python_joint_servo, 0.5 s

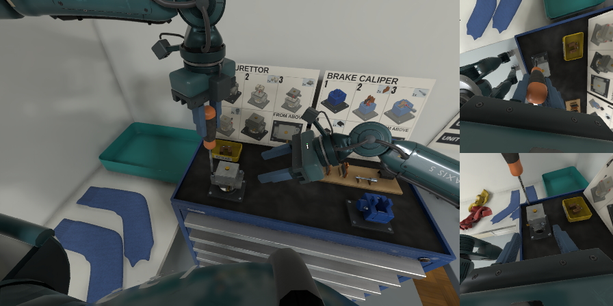R joints 67 40 -75 105 -73 47 -42, 432 15 125, -3 83 -56, 100 3 0, 66. L joints 126 37 -110 108 -64 85 128, 413 145 234, 2 3 -100, 90 -44 0, 29. Torso joints 500. Base. Head 15 44. Camera 109 21 472, 69 18 -70, 25 -97 0
right.servo_j([1.175, 0.701, -1.311, 1.840, -1.270, 0.823, -0.735])
right.gripper.move(0.066)
left.servo_j([2.200, 0.649, -1.928, 1.882, -1.114, 1.491, 2.235])
left.gripper.move(0.029)
torso.move(0.500)
base.move(0.000, 0.000, 0.000)
head.move(0.254, 0.770)

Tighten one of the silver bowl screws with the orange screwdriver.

right.servo_j([1.176, 0.700, -1.311, 1.840, -1.270, 0.823, -0.734])
left.servo_j([2.125, 0.676, -1.851, 1.900, -1.172, 1.523, 1.728])
left.gripper.move(0.000)
